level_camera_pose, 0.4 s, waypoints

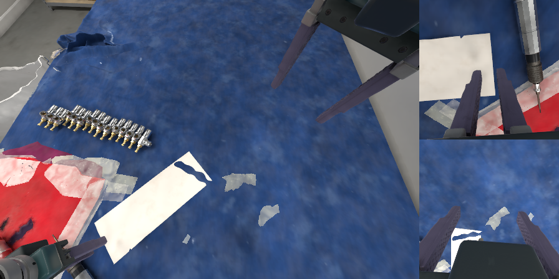R 148 187 147, 0 100 0, 66 0 -75, 80. L -256 376 -110, 0 100 0, -77 -1 -64, 21. Camera 1239, 0 93 36, 100 0 0
R537547287500600500566500425080 L436594222500600500423499436021

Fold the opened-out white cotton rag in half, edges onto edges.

L436601223
